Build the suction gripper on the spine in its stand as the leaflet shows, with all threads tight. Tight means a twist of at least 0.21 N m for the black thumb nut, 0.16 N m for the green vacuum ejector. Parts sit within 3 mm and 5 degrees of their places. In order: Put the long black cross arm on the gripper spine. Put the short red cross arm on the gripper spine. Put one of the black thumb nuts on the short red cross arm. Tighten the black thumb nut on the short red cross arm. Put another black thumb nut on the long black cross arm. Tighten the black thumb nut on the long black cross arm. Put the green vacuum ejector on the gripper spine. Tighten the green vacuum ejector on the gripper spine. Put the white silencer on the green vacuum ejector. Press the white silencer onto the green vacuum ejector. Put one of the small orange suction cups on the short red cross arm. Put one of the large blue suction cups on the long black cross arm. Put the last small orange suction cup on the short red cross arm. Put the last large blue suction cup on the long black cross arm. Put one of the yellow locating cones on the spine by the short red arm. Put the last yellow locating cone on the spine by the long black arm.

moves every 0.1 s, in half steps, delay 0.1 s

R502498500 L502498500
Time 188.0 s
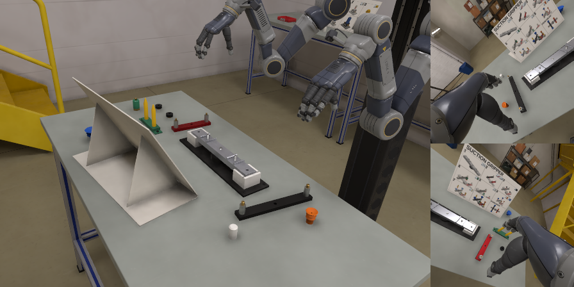C530 R504582557500600500414500449096t515488623i521606624m504606625r487607622l472604602e558598588 L572591464500600500586500550096t515512623i521394624m504394625r487393622l472396602e628607487

B503499500
B510495502
B520490503
L496502500 B530486505
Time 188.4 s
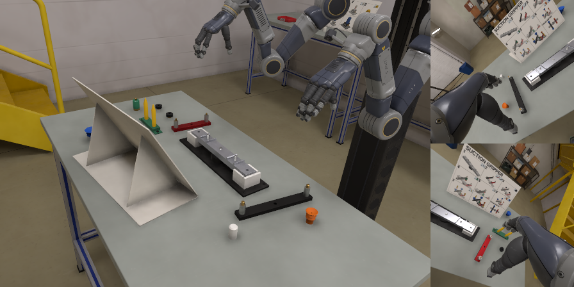C530 R502582556500600500414500449096t515488623i521606624m504606625r487607622l472604602e556597588 L570590464500600500586500551096t515512623i521394624m504394625r487393622l472396602e626607487

B539482506
R494504500 B545479507
B549477507
B551476507
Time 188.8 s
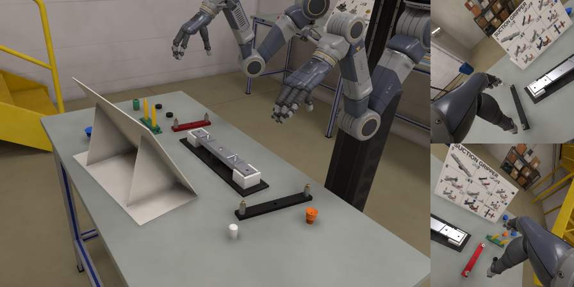C530 R478583551501600500415500447096t515488623i521606624m504606625r487607622l472604602e532597583 L549591459500600500585500553096t515512623i521394624m504394625r487393622l472396602e605607484

B552476508
B550477508
B547478507
B541481506
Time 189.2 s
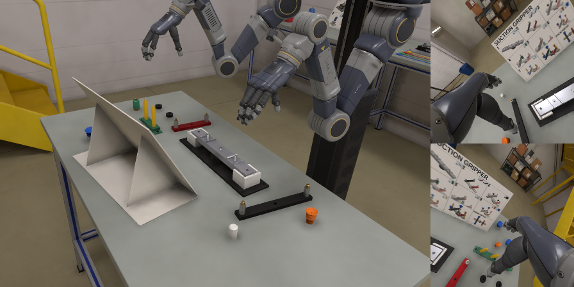C530 R454583544501600500416500445096t515488623i521606624m504606625r487607622l472604602e508598578 L527591455500600500584500555096t515512623i521394624m504394625r487393622l472396602e582607480

B533485505
B524489504
B515493502
hold
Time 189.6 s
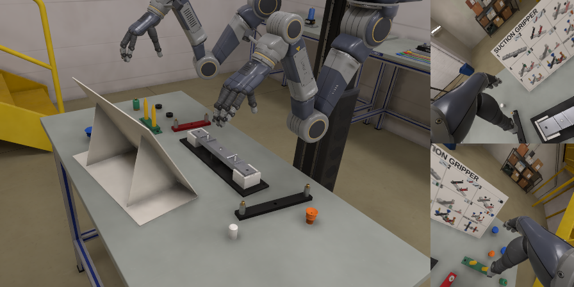C530 R442583541501600500417500444096t515488623i521606624m504606625r487607622l472604602e495598575 L516591452500600500583500556096t515512623i521394624m504394625r487393622l472396602e571607478

hold
B500500500
hold
Li501500500r500513502l500503502
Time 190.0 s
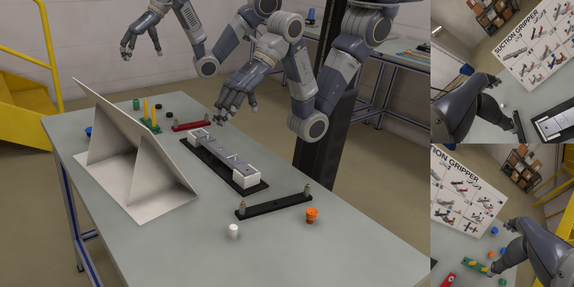C530 R443582541500600500417500444096t515488623i521606624m504606625r487607622l472604602e495598575 L517590452500600500583500556096t515512623i521394624m504394625r487393622l472396602e571607478

Li502500500m501500500r501546492l502524507
Li502500500m502500500r502560468l506556494
Lr502547450l507559464
Lr502518457l504535454
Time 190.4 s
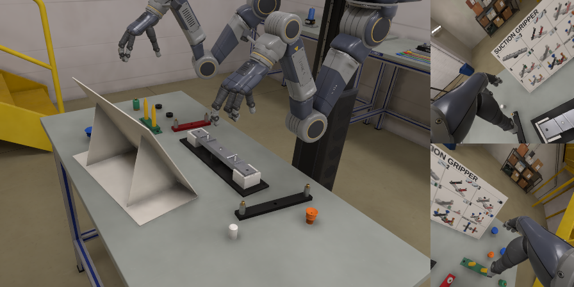C530 R442583541500600500417500444096t515488623i521606624m504606625r487607622l472604602e495598575 L516591452500600500583500556096t515512623i523395624m506394625r489457590l478454594e571607478

Lr501503478l501506469
Ll500499487
L502500500t500499501i500503501m500502500r500500497
L510508498500508500500t500490501i500513501m500510500
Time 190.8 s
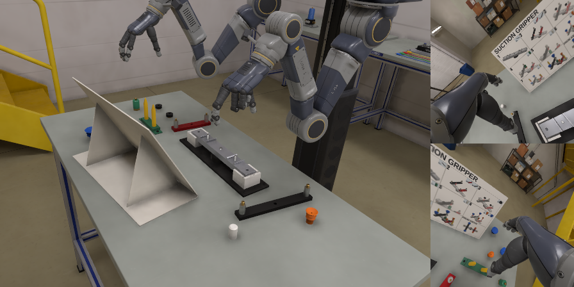C530 R442583541500600500417500444096t515488623i521606624m504606625r487607622l472604602e495598575 L516591452500600500583500556096t515512623i523395625m506394625r490460567l478461561e571607478

L522522495500518500500t500488501i500514501m500512500
L534536489500536500500t500486501i501511500m500512500
L544550485500554500500t500487500i501510500m500512500
L548556483500566502500t500489500i500509500m500512500
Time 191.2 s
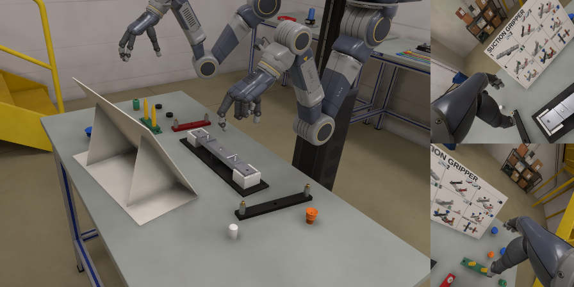C530 R442582541500600500417500444096t515488623i521606624m504606625r487607622l472604602e495598575 L522598450501600500595500532069t515495625i524412626m506410625r490460566l479461560e580611480

L546556483502572502500t500494500i500502500m500503500l500499499
L544554483500576500500t500499500i500500499m500501500
L540552485500576500500t500496500i500503500m500503500
L536544487500568500500t501485499i499509500m500509499r500500498l501500498e515498478
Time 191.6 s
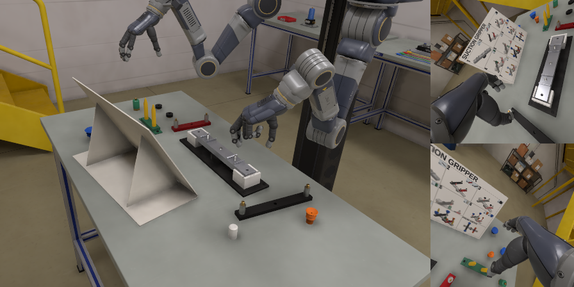C530 R442582541500600500417500444096t515488623i521606624m504606625r487607622l472604602e495598575 L532611447500600500597500477058t515489624i524417625m506416625r490460566l478461559e587613480

L530532489500556500500t500499500i500501500m500501500r500499500l501500500e531498461
L528528493500548500500i500498500m500499500r500500501e547496451
L530534491500550500500r500500501e555492447
L536548489500562500500e560484444
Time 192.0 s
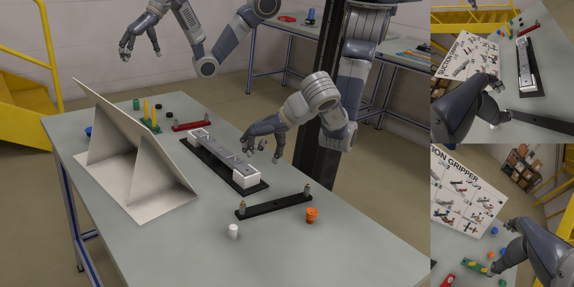C530 R442582541500600500417500444096t515488623i521606624m504606625r487607622l472604602e495598575 L537617445500600500583500444053t515486624i524419625m506418625r490460566l479461559e593613473

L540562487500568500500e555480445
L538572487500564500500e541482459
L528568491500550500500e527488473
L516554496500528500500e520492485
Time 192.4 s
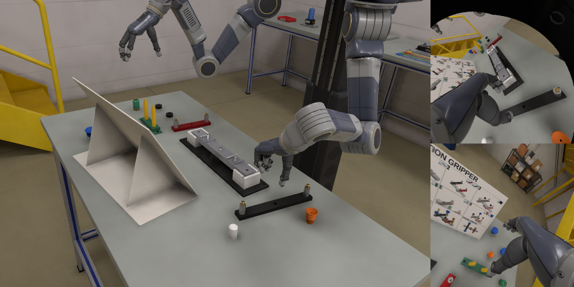C530 R442582541500600500417500444096t515488623i521606624m504606625r487607622l472604602e495598575 L545631442500600500548500413055t515488624i524418625m506418625r490460566l479461559e605610464

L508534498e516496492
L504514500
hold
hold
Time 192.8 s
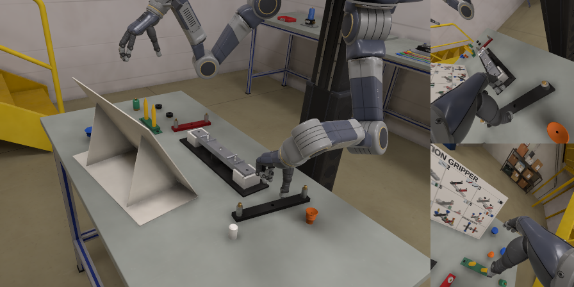C530 R442582541500600500417500444096t515488623i521606624m504606625r487607622l472604602e495598575 L546637442500600500542500409055t515488624i524418625m506418625r490460566l479461559e609609462

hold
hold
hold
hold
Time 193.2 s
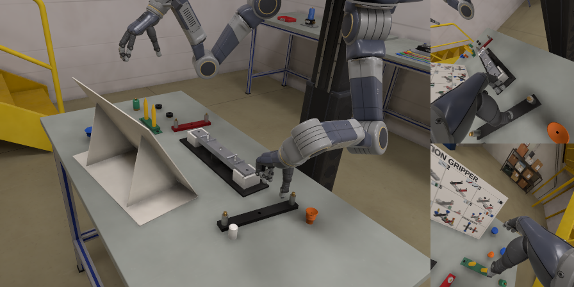C530 R442582541500600500417500444096t515488623i521606624m504606625r487607622l472604602e495598575 L546637442500600500542500409055t515488624i524418625m506418625r490460566l479461559e608609462

L502498502
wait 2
L488498488e499486474
L473500471e495474450
L457500455500498500500e480466439
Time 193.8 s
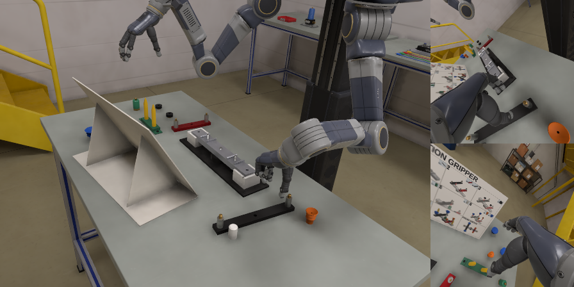C530 R442582541500600500417500444096t515488623i521606624m504606625r487607622l472604602e495598575 L544637440500600500542500409055t515488624i524418625m506418625r490460566l479461559e608606457

L449500447500496502500e466462441
L455498453500496502500
L469500467
L484498486
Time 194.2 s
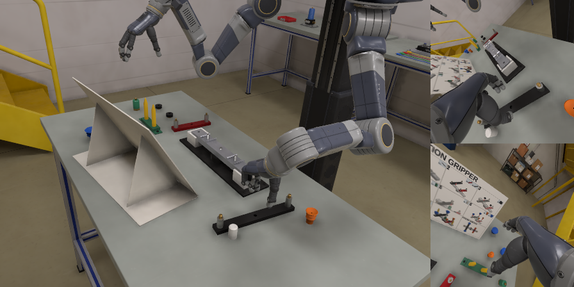C530 R442582540500600500417500444096t515488623i521606624m504606625r487607622l472604602e495598575 L534637429500600501544501410055t515488624i524418625m506418625r490460566l479461559e602599447

hold
hold
hold
hold
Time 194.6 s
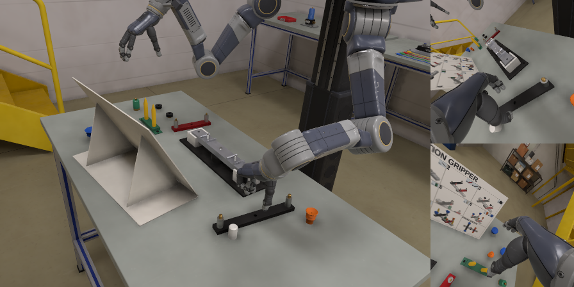C530 R442582541500600500417500444096t515488623i521606624m504606625r487607622l472604602e495598575 L533637428500600501544501410055t515488624i524418625m506418625r490460566l479461559e601599446

L500524498
L498546498
L498556500
L500554502
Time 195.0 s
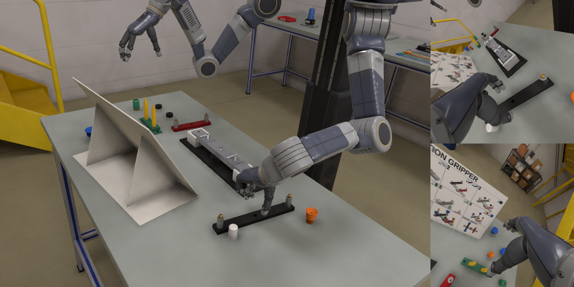C530 R442582541500600500417500444096t515488623i521606624m504606625r487607622l472604602e495598575 L533642427500600501544501410055t515488624i524418625m506418625r490460566l479461559e601599447

L500544502
L502530502498500500500
L502516502
hold
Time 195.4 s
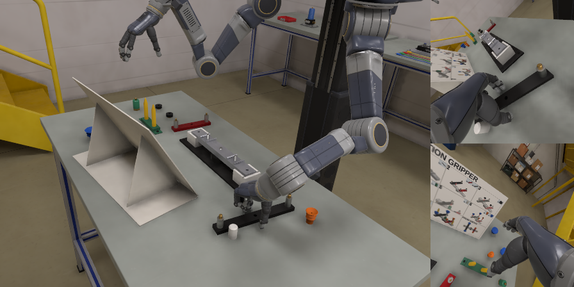C530 R442582541500600500417500444096t515488623i521606624m504606625r487607622l472604602e495597575 L532653428500600500544500410055t515488624i524418625m506418625r490460566l479461559e600601449

hold
hold
Lt500495500i500504500m500504500
Lt500494500i500505500
Lm500505500
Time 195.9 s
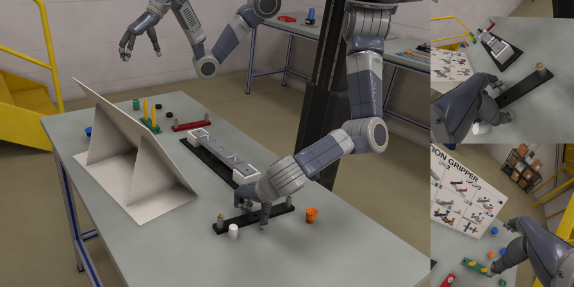C530 R442582541500600500417500444096t515488623i521606624m504606625r487607622l472604602e495598575 L532653428500600500544500410052t515487624i524419625m506420625r490460566l479461559e600601449

Lt500495500i500505500m500505500
Lt500496500i500505500m500504500
Lt500496500i500505500m500504500
Lt500496500i500505500m500504500
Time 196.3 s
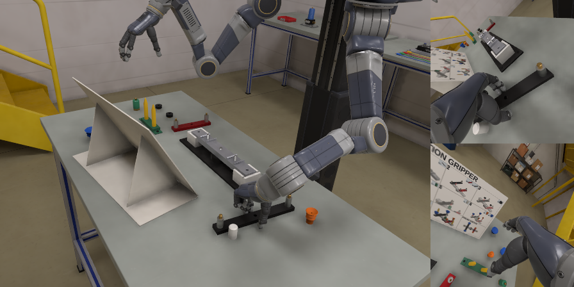C530 R442582541500600500417500444096t515488623i521606624m504606625r487607622l472604602e495598575 L532653428500600500544500410044t515483625i524423626m506426625r490460566l479461559e600601449

Lt500495500i500506500m500504500
Lt500495500i500506500m500501500
Lt500494500i500506500m500499500
Lt500494500i500506500
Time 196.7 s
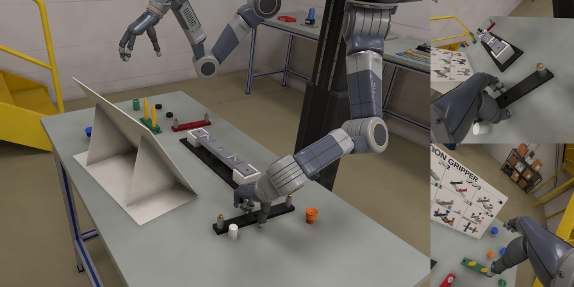C530 R442582541500600500417500444096t515488623i521606624m504606625r487607622l472604602e495598575 L532652428500600500544500410036t515479625i524429626m506429625r490460566l479461559e600601449

Lt500494500i500502500
Lt500494499
Lt500494499
hold
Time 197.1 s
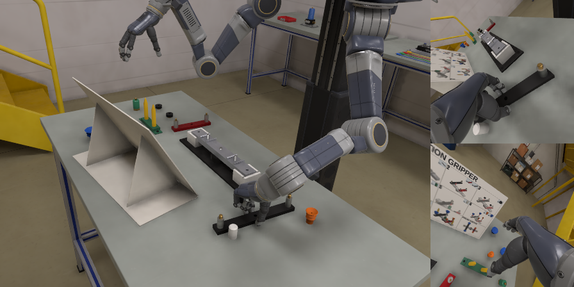C530 R442582541500600500417500444096t515488623i521606624m504606625r487607622l472604602e495598575 L532652428500600500544500410029t515473625i524430626m506428625r490460566l479461559e600601449

Lt500494498i499506498m500503499
Lt501484495i498512497m500508497r500500497l500500498
Lt502475491i498517495m500512496
Lt503474490i498517495m500511496r500500497l500500497
Lt503475491r500500497
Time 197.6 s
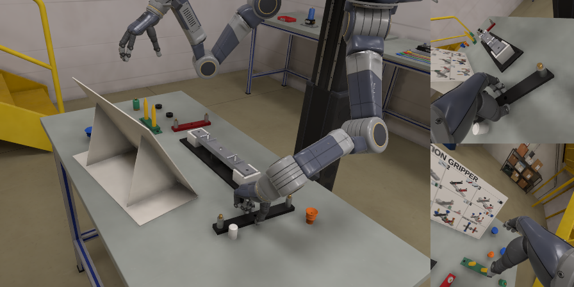C530 R442582541500600500417500444096t515488623i521606624m504606625r487607622l472604602e495598575 L532653428500600500544500410025t515470624i524431625m506430624r490460564l479460557e600601449

Lr500500497l501499498
Lr500500497l501499498
Lr500500497l500499498
hold
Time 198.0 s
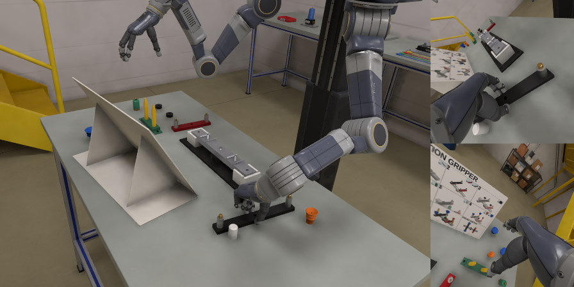C530 R442582541500600500417500444096t515488623i521606624m504606625r487607622l472604602e495598575 L532653428500600500544500410025t515470624i524431625m506430624r490460560l479460555e600601449

Lr500499497l500500498
hold
L504498500l500499498
L504480500
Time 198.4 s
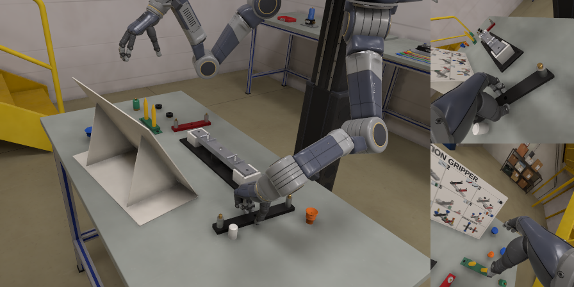C530 R442582541500600500417500444096t515488623i521606624m504606625r487607622l472604602e495598575 L532653428500600500544500410025t515470624i524431625m506430624r490459557l479459552e600601449

L502454506r499499499
L495424520500498500500
L493408538500496500500
L488414562500494500500e506506508
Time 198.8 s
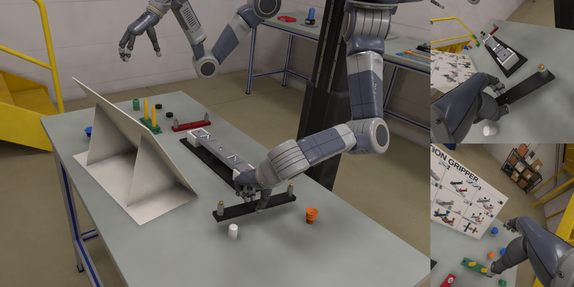C530 R442582540500600500417500444096t515488623i521606624m504606625r487607622l472604602e495597575 L531639431500600500545500411024t515470624i524431625m506431624r490458556l478458551e601601449

L486432584500492500500e505514520
L483456600500490500500e501524532
L479474607500490500500
L477486609502492500500
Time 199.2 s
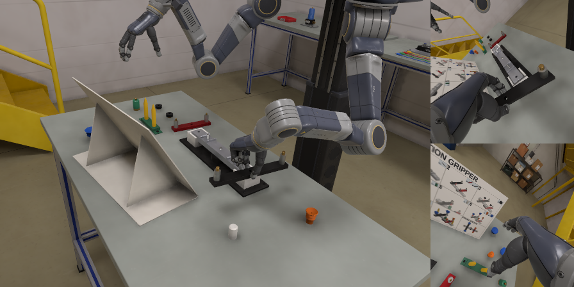C530 R442582541500600500417500444096t515488623i521606624m504606625r487607622l472604602e495598575 L527628452500600499551499414024t515470624i524431625m506431624r490458556l478458551e601606456

L477490609502492500500
L479498605500492500500
L481508598500494500500
L488518572
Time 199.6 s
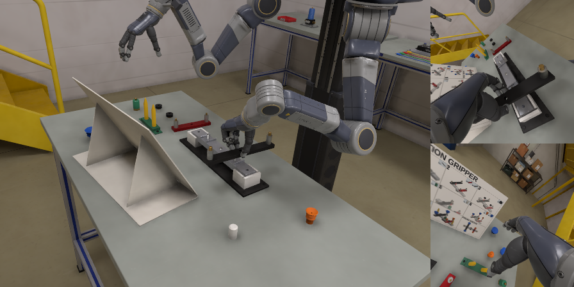C530 R442582541500600500417500444096t515488623i521606624m504606625r487607622l472604602e495598575 L522628474501600499556499417024t515470624i524431625m506431624r490458556l478458551e600611465

L495522542
L500514518
L502504504
hold
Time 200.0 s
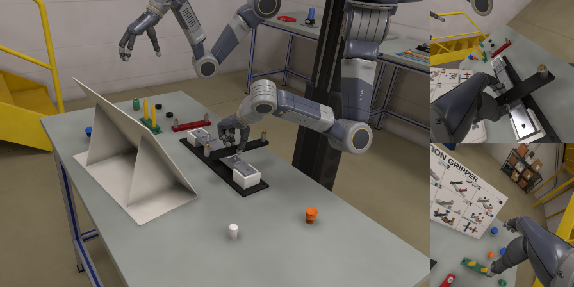C530 R442582541500600500417500444096t515488623i521606624m504606625r487607622l472604602e495598575 L521632480500600500556500417024t515470624i524431625m506431624r490458556l478458551e600612469

hold
hold
L502506498502498498500t504474491i498516496m499511497r500499500
L502516498502496496500
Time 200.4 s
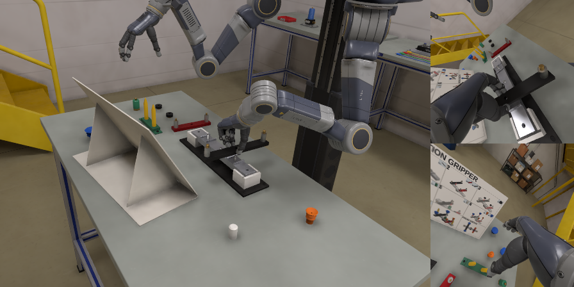C530 R442582541500600500417500444096t515488623i521606624m504606625r487607622l472604602e495598575 L521632480500600500556500417024t515470624i524431625m506431624r490458556l478458551e600612469

L500516498
L500512500500498500500
L502510500
L504508500
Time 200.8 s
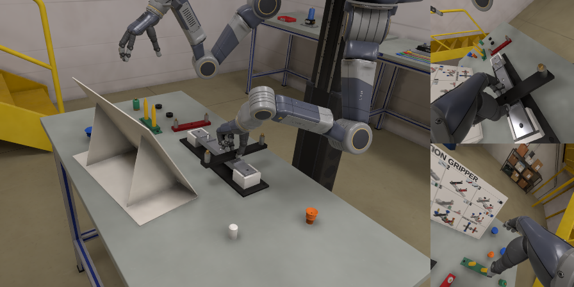C530 R442582541500600500417500444096t515488623i521606624m504606625r487607622l472604602e495598575 L520636479502600501558500419024t516470624i524431626m506431625r490458556l478458551e601613471

L502504500
hold
L502498502
hold
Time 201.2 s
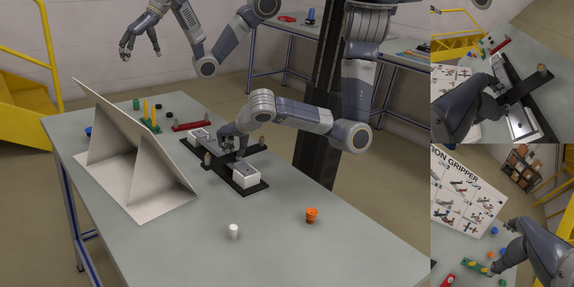C530 R442582541500600500417500444096t515488623i521606624m504606625r487607622l472604602e495598575 L520637479502600501558500418024t516470624i524431626m506431625r490458556l478458551e601613471

hold
L502502500
L504504500
L504504500
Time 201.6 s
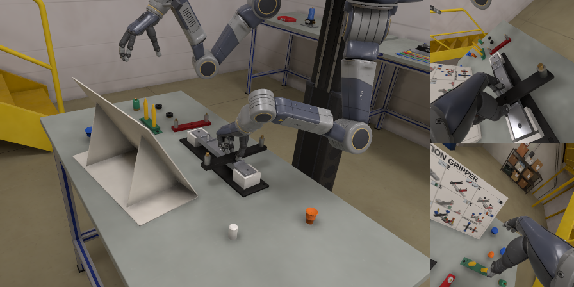C530 R442582541500600500417500444096t515488623i521606624m504606625r487607622l472604602e495598575 L521638479502600501558500418024t516470624i524431626m506431625r490458556l478458551e601613472

hold
L502498500
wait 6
L502500500t501487496i499508498m500505498
L502498498t500499500i500501500m500501500
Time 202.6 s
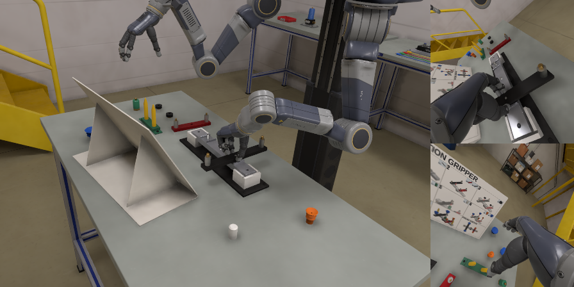C530 R442582541500600500417500444096t515488623i521606624m504606625r487607622l472604602e495598575 L521638479502600501558500418025t516470624i524431626m506431625r490458556l478458551e601613472

Lt500501500i500498500m500499500
L502496500t500502500i500497500m500497500
Lt500503500i500497500m500496500
Lt500510500i500493500m500493500r500501502l500501501
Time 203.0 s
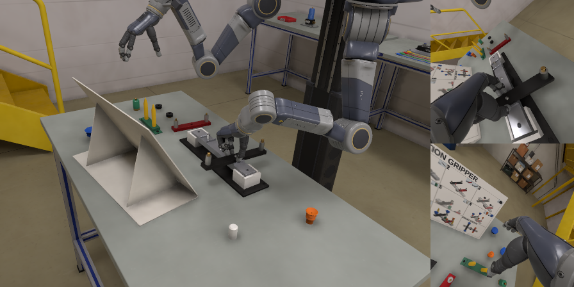C530 R442582541500600500417500444096t515488623i521606624m504606625r487607622l472604602e495598575 L521638479502600501558500419030t515473624i524428626m506428625r490458556l478458551e601613472

Li500495500m500495500r500503503l500500503
Lt500507500i499498500m500499500r500501506l500501504
Lr500501504
Ll501502505
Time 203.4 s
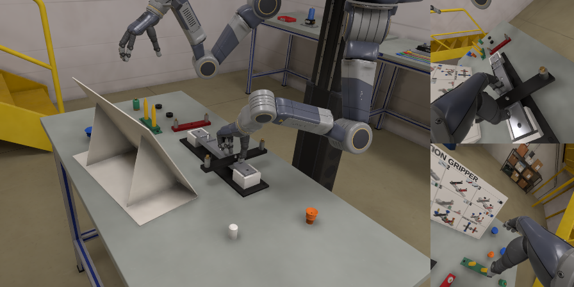C530 R442582541500600500417500444096t515488623i521606624m504606625r487607622l472604602e495598575 L521638479502600501558500419044t515482624i524423626m506423625r490460561l478459555e601613472

Lr500500502l501502503
Lr500500502l501501503
R502490500e500490500 L502492500r500500502e500488492
R502474500e500476500 L502476500r500500502e500472490
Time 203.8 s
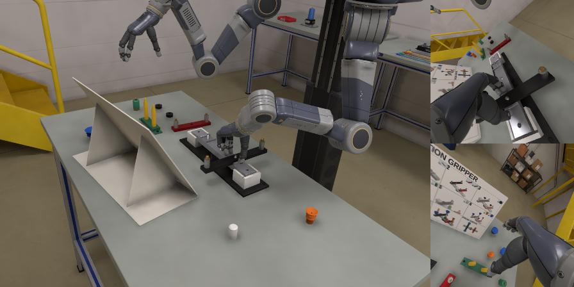C530 R442582541500600500417500444096t515488623i521606624m504606625r487607622l472604602e495597575 L521637479502600501558500418044t515483624i523424626m506424625r490460564l479461559e601612471

R504460502e498462500 L502460500r500500502e498460494
R504450502e494454498 L502450502e496456494
R502448500e492452498 L502448502e496456494
R502454500e496456498 L502454500e496458496
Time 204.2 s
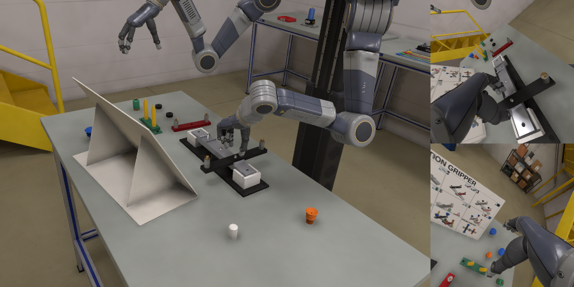C530 R442573541500600500417500444096t515488623i521606624m504606625r487607622l472604602e494587575 L520628479502600501558500419044t515483624i523424626m506424625r490460566l479461559e601603470

R502460500e500460500 L502460500e498460498
R502460500e502462500 L502462500e500460498
R504464500e504464500 L504466500e500460500
R504476502e510474500 L504478500e502466504
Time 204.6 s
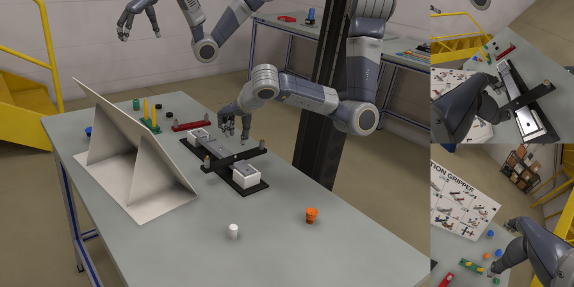C530 R442565541500600500417500444096t515488623i521606624m504606625r487607622l472604602e493581575 L520620479502600501558500418044t515483624i523424626m506424625r490460566l479461559e601597470

Re508488500
hold
R502500500
hold
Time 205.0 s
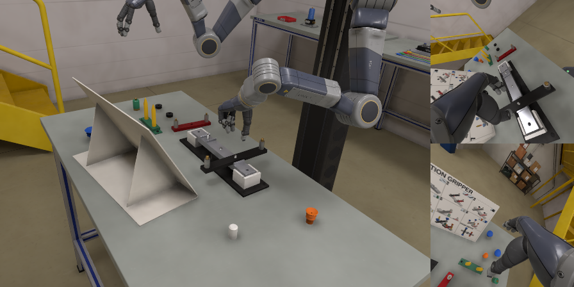C530 R442562541500600500417500444096t515488623i521606624m504606625r487607622l472604602e495578575 L521618479502600501558500419044t515483624i523424626m506424625r490460566l479461559e602593471

hold
hold
Ri501500500r500494501l500499500
Ri502500500m501500500r500467498l502482507
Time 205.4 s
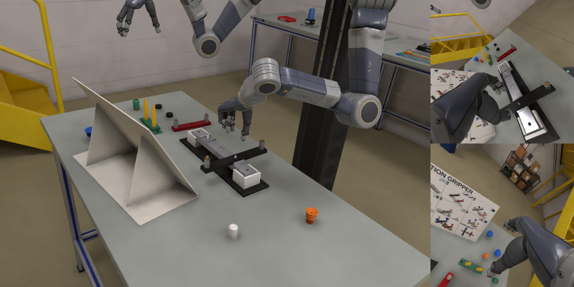C530 R442562541500600500417500444096t515488623i521606624m504606625r487605622l472604603e495578575 L521618479502600501558500418044t515483624i523424626m506424625r490460566l479461559e602593471

Rm502500500r502439474l505451500
Rr502447453l507439474
Ri501500500r504473453l505459452
Rl503486463
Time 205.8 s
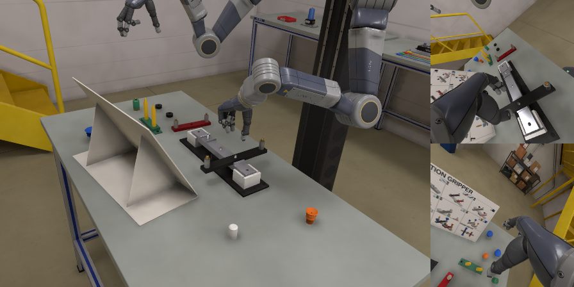C530 R442562541500600500417500444096t515488623i523606624m506606625r490542585l478542589e495578575 L521618479502600501558500418044t515483624i523424626m506424625r490460566l479461559e602593471

Rr500499492l500500483
Rr500500498
R506506502500498500500t500507501i500489501m500493500r500500496l501501497 L506496494500496500500
R516522506500492500500t500512501i500485501m500488500 L515492478500490500500
